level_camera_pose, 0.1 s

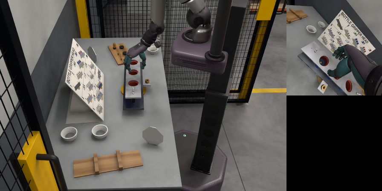R -35 821 1226, 0 100 -1, -96 0 -28, 54, tips 15 11 124, 21 81 126, 4 79 126, -12 79 121, -27 83 109. Base. Camera 1033, 0 63 77, 100 0 0
R491705557500600499404500472054t500500500i500500500m500500500r500500500l500500500 B500500500

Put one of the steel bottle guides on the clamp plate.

R494704543501600500411500455040t501513499i500489499m500495499r500499500l500498500
